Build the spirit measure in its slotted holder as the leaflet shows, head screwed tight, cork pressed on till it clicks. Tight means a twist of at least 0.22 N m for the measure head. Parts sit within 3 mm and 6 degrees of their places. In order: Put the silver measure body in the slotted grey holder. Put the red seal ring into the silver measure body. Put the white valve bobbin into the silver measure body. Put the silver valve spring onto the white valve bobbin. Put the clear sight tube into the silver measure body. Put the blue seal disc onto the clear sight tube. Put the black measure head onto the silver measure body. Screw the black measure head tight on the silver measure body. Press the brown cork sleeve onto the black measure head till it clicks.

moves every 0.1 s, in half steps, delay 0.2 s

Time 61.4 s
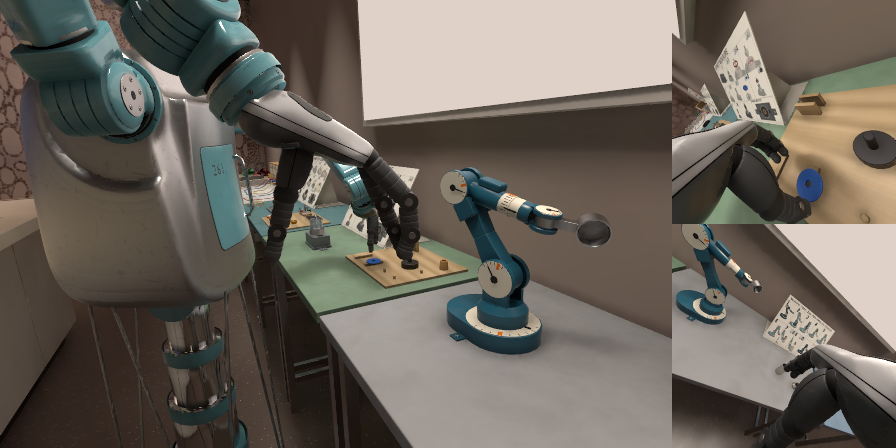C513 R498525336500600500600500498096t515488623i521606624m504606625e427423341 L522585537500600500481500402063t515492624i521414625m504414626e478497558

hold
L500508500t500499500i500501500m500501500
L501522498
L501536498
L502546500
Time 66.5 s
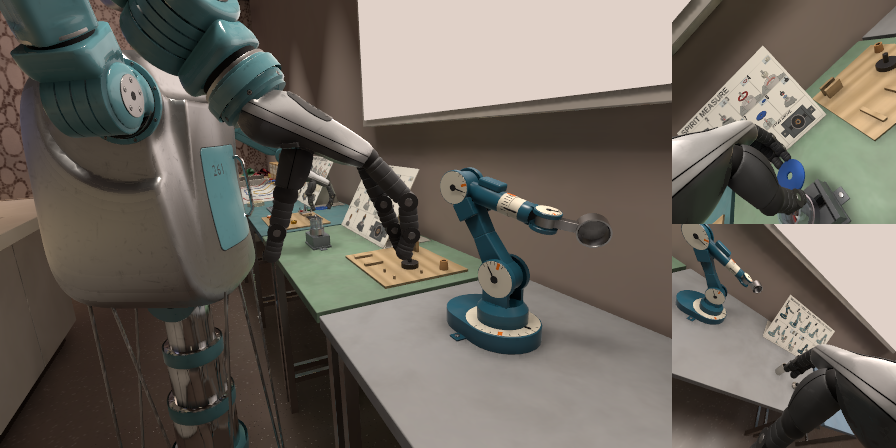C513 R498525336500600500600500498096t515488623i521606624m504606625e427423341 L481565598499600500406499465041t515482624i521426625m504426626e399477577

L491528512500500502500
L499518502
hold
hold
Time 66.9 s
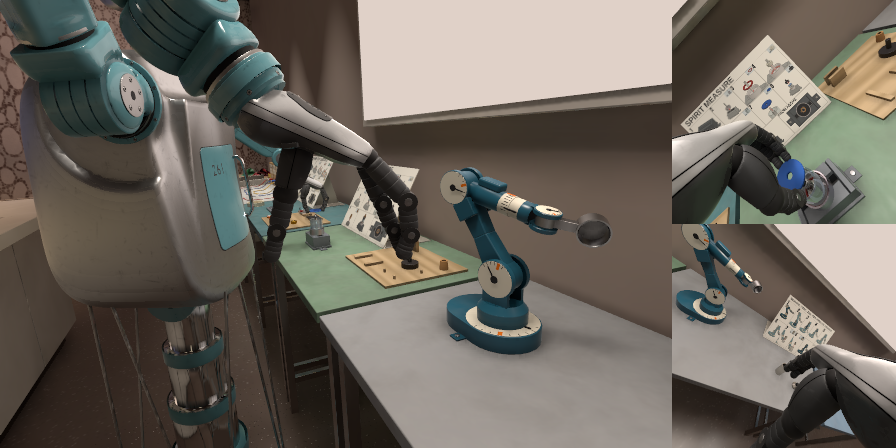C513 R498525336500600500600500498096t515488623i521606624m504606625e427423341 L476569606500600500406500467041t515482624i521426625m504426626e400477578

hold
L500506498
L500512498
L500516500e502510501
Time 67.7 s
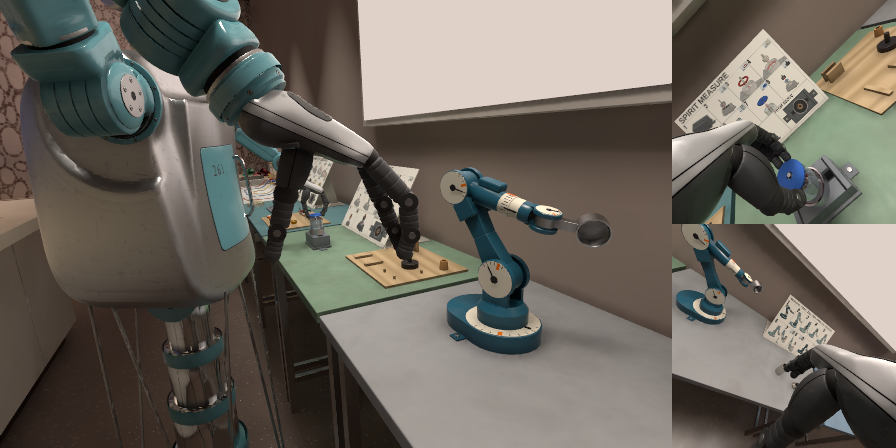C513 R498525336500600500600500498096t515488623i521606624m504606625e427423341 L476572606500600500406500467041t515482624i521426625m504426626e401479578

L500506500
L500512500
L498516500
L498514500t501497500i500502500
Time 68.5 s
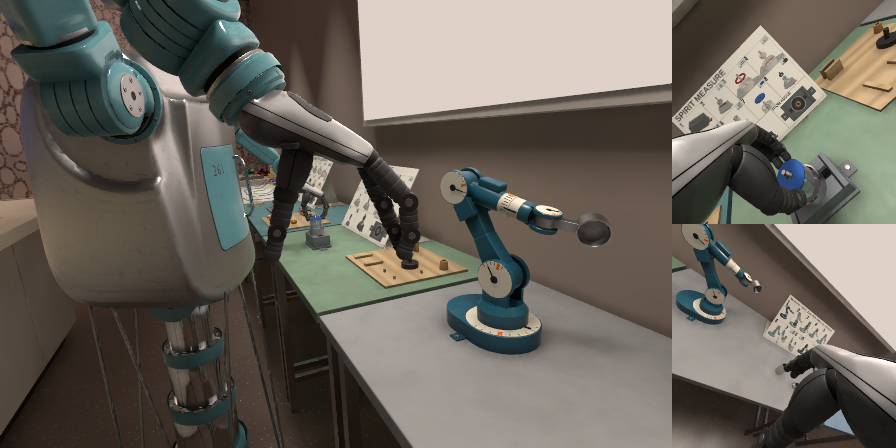C513 R498525336500600500600500498096t515488623i521606624m504606625e427423341 L476575606500600500406500467041t515482625i521426625m504426626e403480579

L507480494t500503500i500497500m500497500
L517468484t500506500i500494500m500494500
L535470459t500509500i500491500m500490500
L555476436t500501500i500499500m500498500
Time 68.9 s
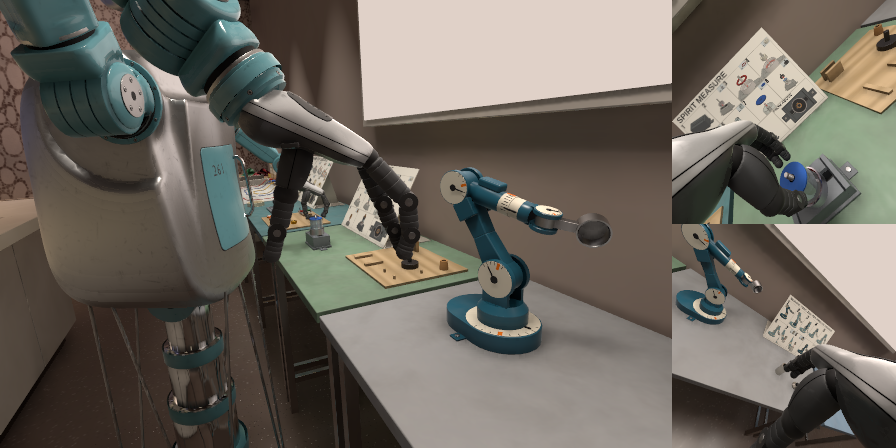C513 R498525336500600500600500498096t515488623i521606624m504606625e427423341 L477573605500600500406500467047t515485625i522422625m504423626e402479579

L570486424t500504500i500496500m500496500
L573494419t500505500i500495500m500495500
L575502419
L575504417
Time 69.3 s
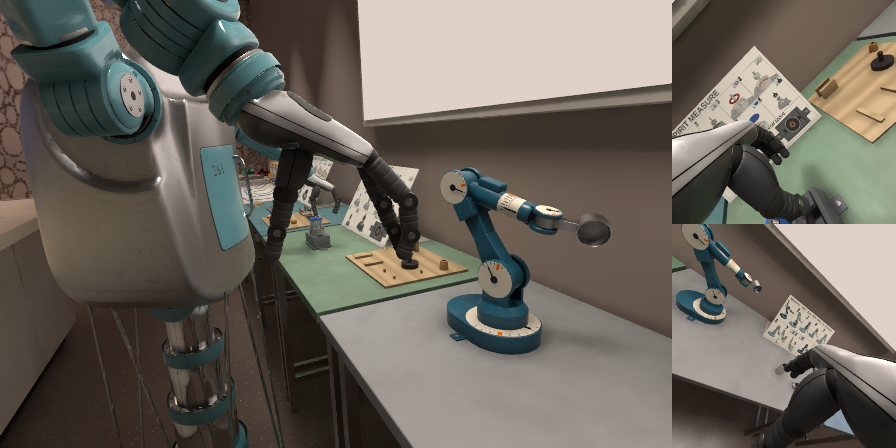C513 R498525336500600500600500498096t515488623i521606624m504606625e427423341 L488569592500600500406500467059t515490625i522416626m504416626e403482579

L577506416
L577506418
L575506419
L575506419
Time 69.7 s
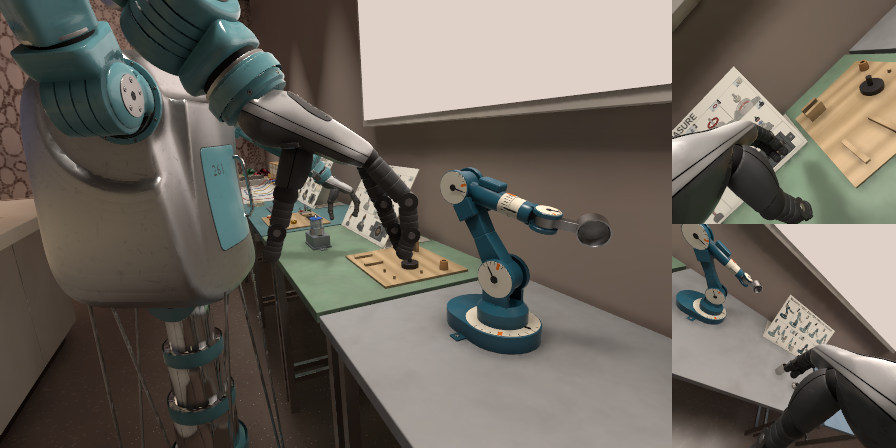C513 R498525336500600500600500498096t515488623i521606624m504606625e427423341 L504569575500600500406500467068t515495625i522412626m504412626e416486582

L573508417
L573508417e608504481
L573508417e609500472
L573508419
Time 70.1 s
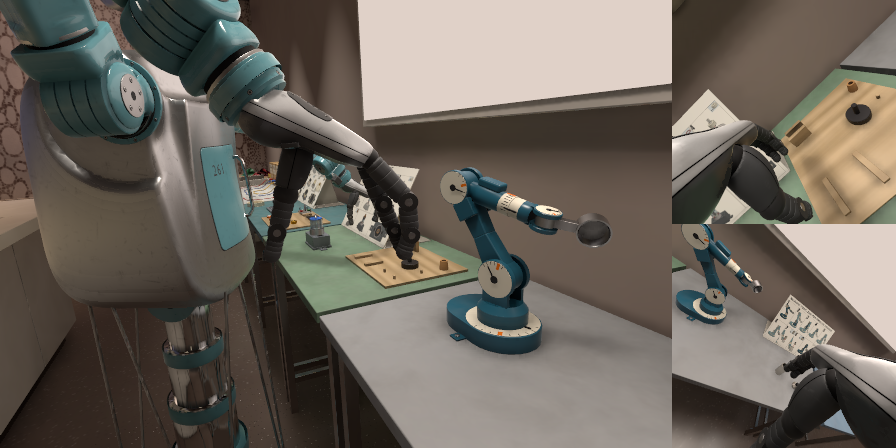C513 R498525336500600500600500498096t515488623i521606624m504606625e427423341 L519571558499600500406500467068t515495625i522412626m504412626e436488581

L573514417
L573516417
L571524419
L567536427e584520437
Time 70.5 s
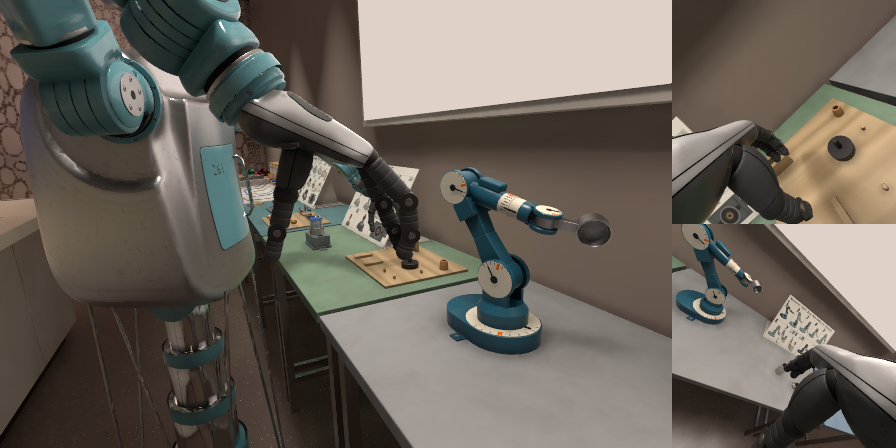C513 R498525336500600500600500498096t515488623i521606624m504606625e427423341 L534573540499600500406499467068t515495625i522412626m504412626e458489574

L549550445
L529558466
L511552487
L501540498
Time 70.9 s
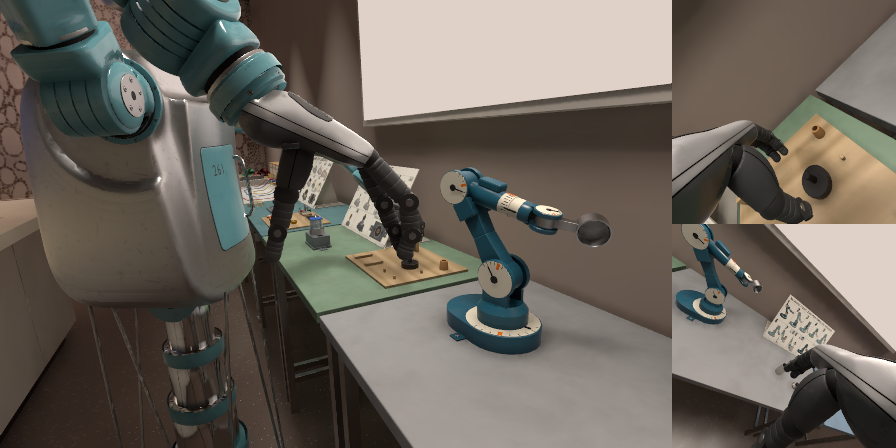C513 R498525336500600500600500498096t515488623i521606624m504606625e427423341 L546582527499600500406499467068t515495625i522412626m504412626e476494561

L500522500
hold
hold
hold
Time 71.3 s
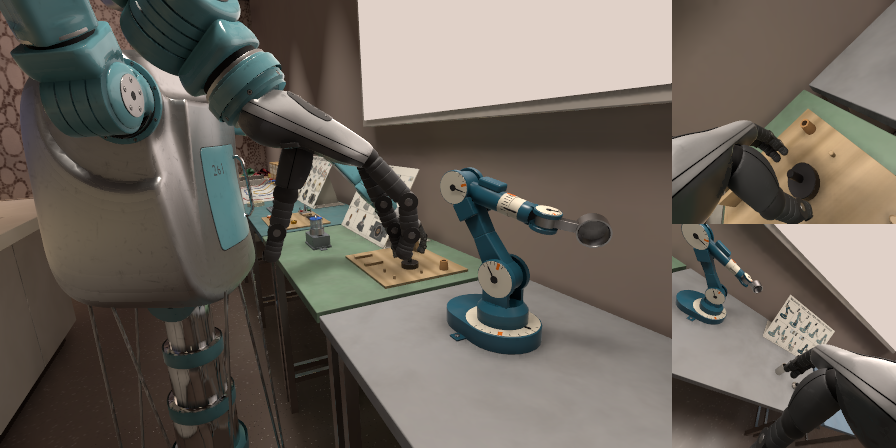C513 R498525336500600500600500498096t515488623i521606624m504606625e427423341 L547589526499600500406500467068t515495625i522412626m504412626e478499557

L500518502t500499500i500501500m500501500
L502536501500502500500t500497500i499502500m500501499
L502542500t500499500m500502500
L502534500t500496500i500504500m500505500e507516486
L500520500t500500499i501500500m500501500e506508490
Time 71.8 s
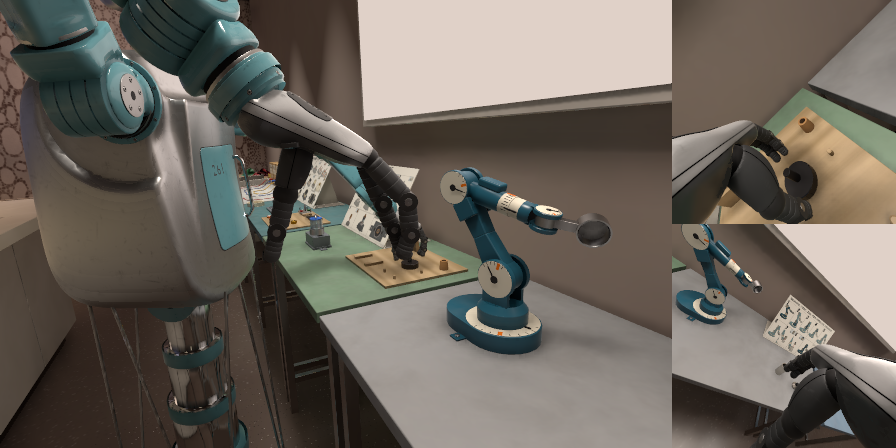C513 R498525336500600500600500498096t515488623i521606624m504606625e427423341 L547592526500600500405500468066t515494625i521413626m504412626e479501556

Lt500495500i500503500m500501500
Lt500499500i500502500m500501500
Lt500498500i500501500
Lt500494500i500503500m500503500
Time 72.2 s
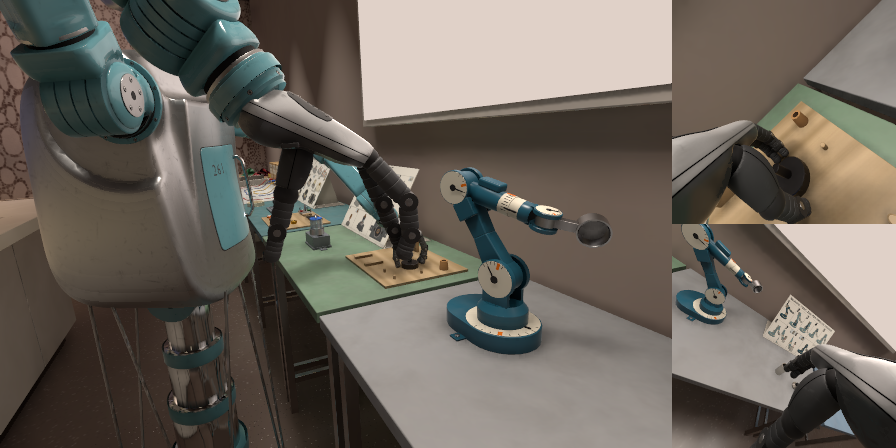C513 R498525336500600500600500498096t515488623i521606624m504606625e427423341 L548597526500600500405500468061t515491624i521415626m504415626e480503554

Lt500496500i500505500m500505500
Lt500496500m500505500
Lt500496500i500505500m500505500
Li500505500m500506500
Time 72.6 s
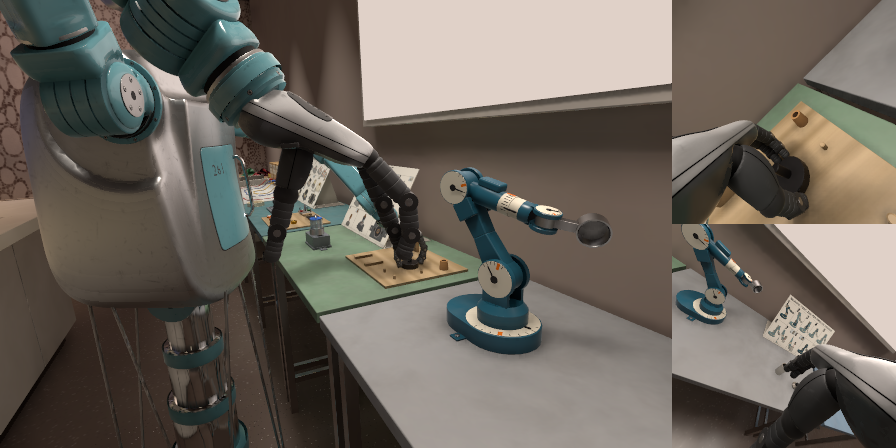C513 R498525336500600500600500498096t515488623i521606624m504606625e427423341 L548597526500600500405500468051t515486624i521420626m504419626e480503554

Lt500496500i500505500m500506500
Lt500501500i500500499m500506500
Lt500497499i500502499m500501499
Lt500492499i500505499m500501499
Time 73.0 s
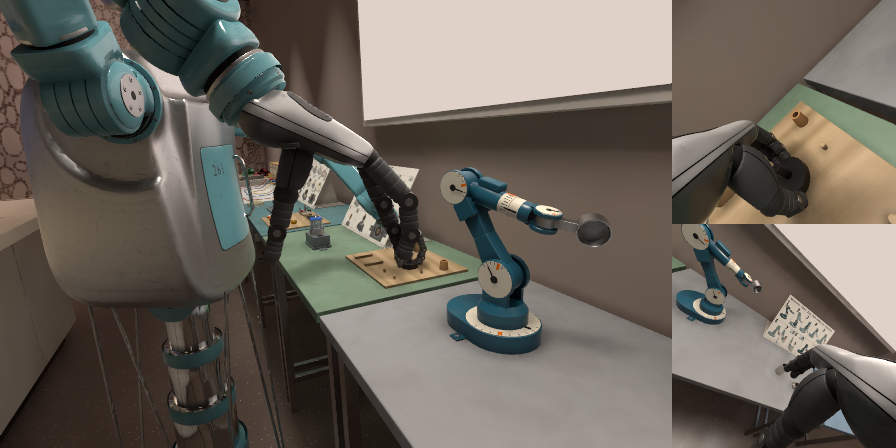C513 R498525336500600500600500498096t515488623i521606624m504606625e427423341 L548597526500600500405500468045t515485625i521424626m504425626e480503554

Lt500486498i500508499m500502499
hold
Li499508499m500504499
L500490500t501488499
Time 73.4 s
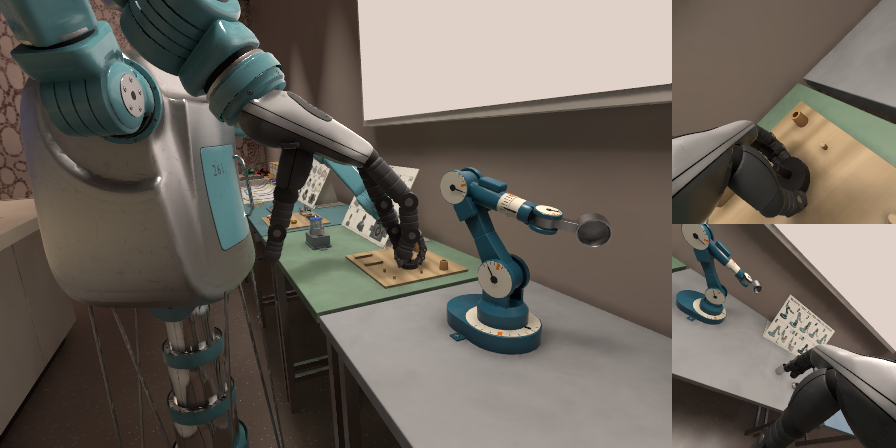C513 R498525336500600500600500498096t515488623i521606624m504606625e427423341 L548597526500600500405500468044t515484624i522424625m504425625e480503554

L498478500
L500462500
L500454500
L500452500
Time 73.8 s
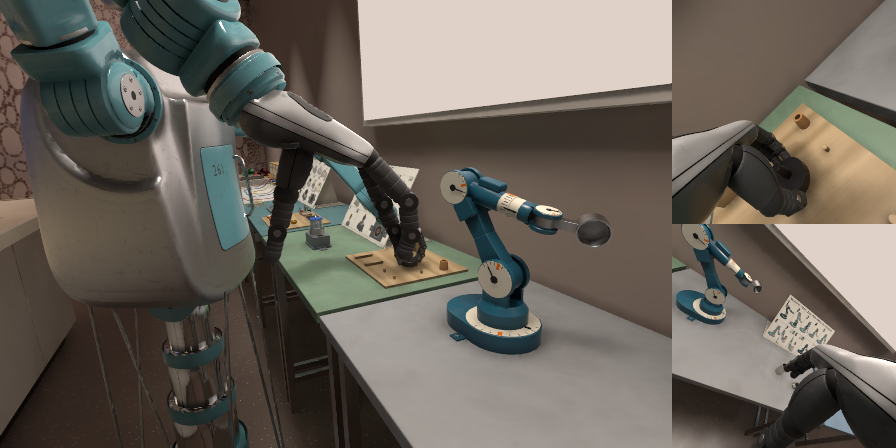C513 R498525336500600500600500498096t515488623i521606624m504606625e427423341 L547594526500600500405500468043t515483624i521424625m504425625e479502555

L500458500
L500474500
L500490500
hold
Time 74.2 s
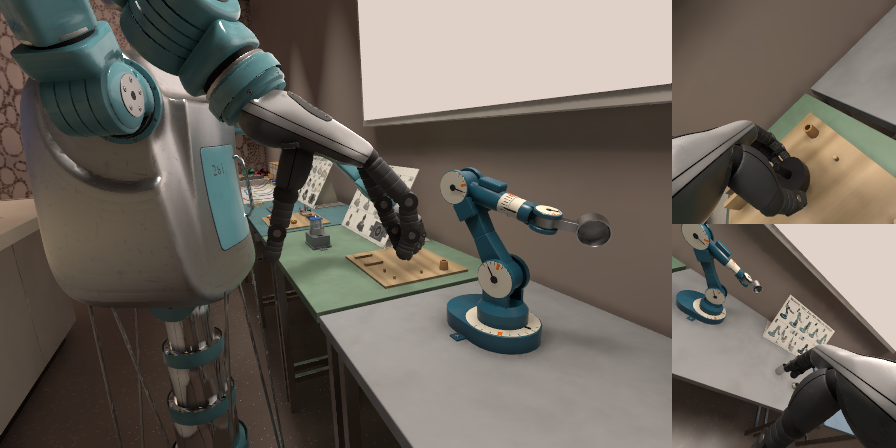C513 R498525336500600500600500498096t515488623i521606624m504606625e427423341 L547585526500600500405500468043t515483625i521424625m504425625e478498558

hold
hold
L487488515e491484512
L474474531
L458460549
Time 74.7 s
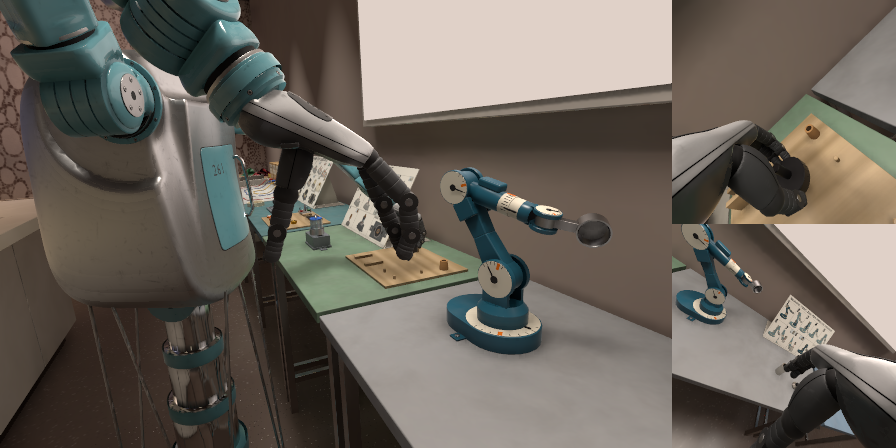C513 R498525336500600500600500498096t515488623i521606624m504606625e427423341 L547584526500600500405500468043t515483625i521424625m504425625e477497559

L446452560
L440448568
L436450570
L433454573
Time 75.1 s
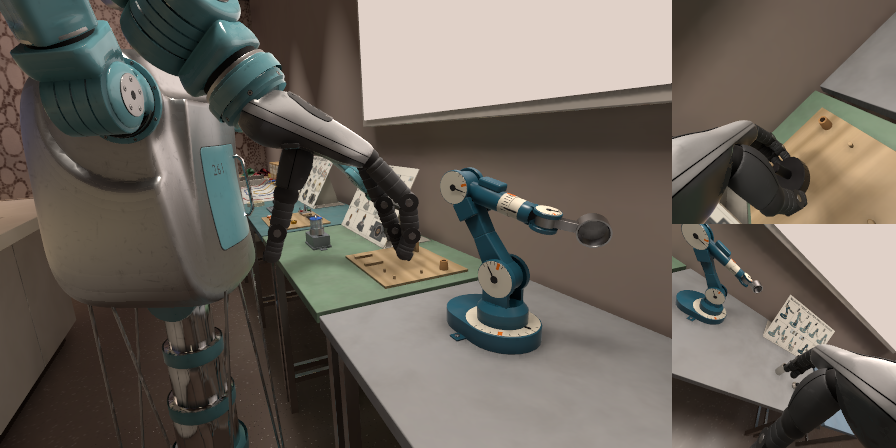C513 R498525336500600500600500498096t515488623i521606624m504606625e427423341 L540577535500600500405500468043t515483625i521424625m504425625e468491568

L431458574
L432464576
L432470578
L431476580
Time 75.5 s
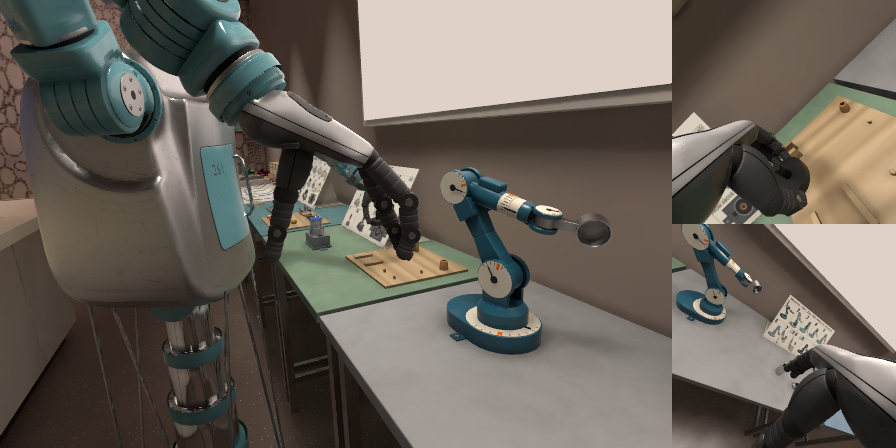C513 R498525336500600500600500498096t515488623i521606624m504606625e427423341 L526567550500600500405500468043t515483625i521424625m504425625e447487578

L429484581
L429490581e394508496
L428496579
L428500579
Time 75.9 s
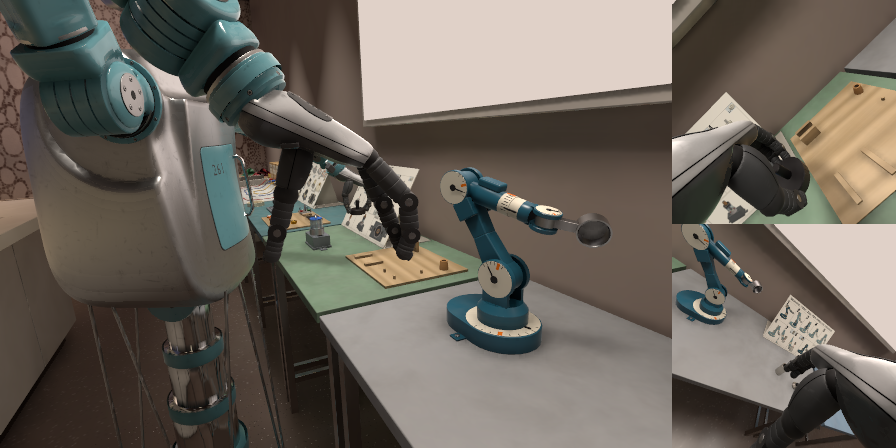C513 R498525336500600500600500498096t515488623i521606624m504606625e427423341 L512562567500600500405500468043t515483625i521424625m504425625e424487582

L429502581
L429502581
L429502581
L431502580
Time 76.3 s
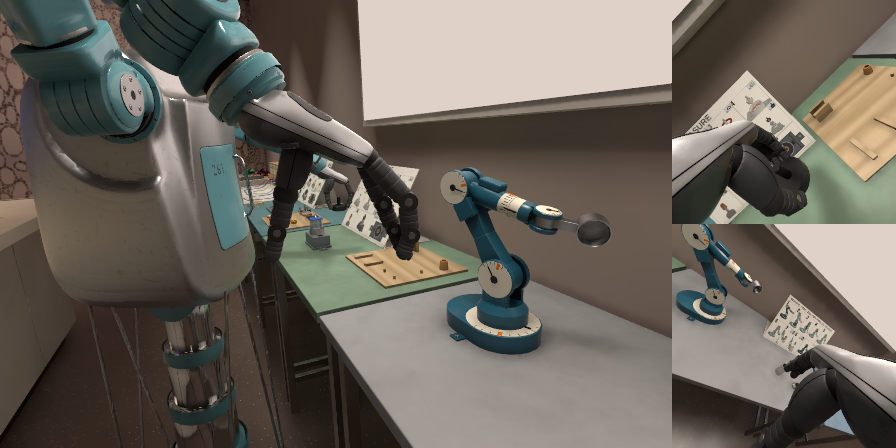C513 R498525336500600500600500498096t515488623i521606624m504606625e427423341 L499561581500600500405500468043t515483625i521424625m504425625e406487580

L434502577e464488486
L445508564
L458518547
L473526527
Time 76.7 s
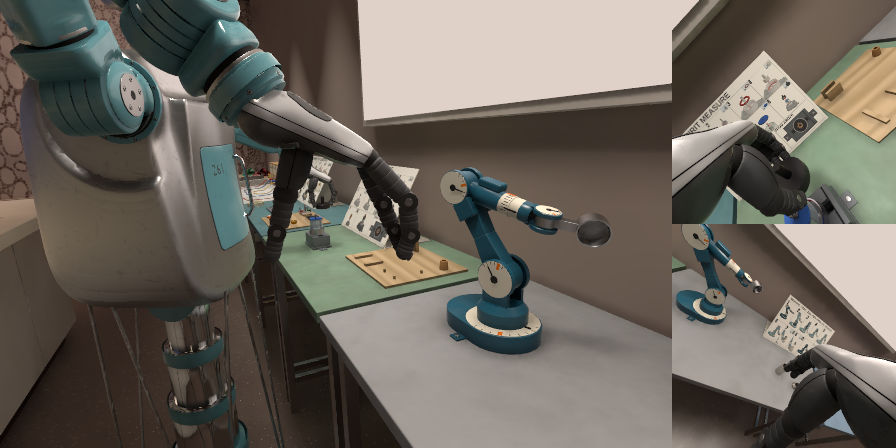C513 R498525336500600500600500498096t515488623i521606624m504606625e427423341 L482562600500600500405500468043t515483625i521424625m504425625e396484577

L488526511
L497516503
L500506500
hold
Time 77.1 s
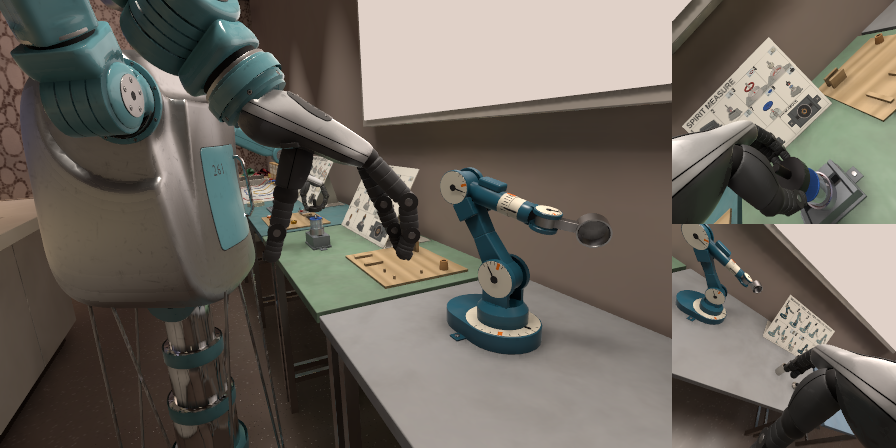C513 R498525336500600500600500498096t515488623i521606624m504606625e427423341 L476566606500600500405500468043t515483625i521424625m504425625e394484576

hold
hold
L500502498
L500508498
L500512498
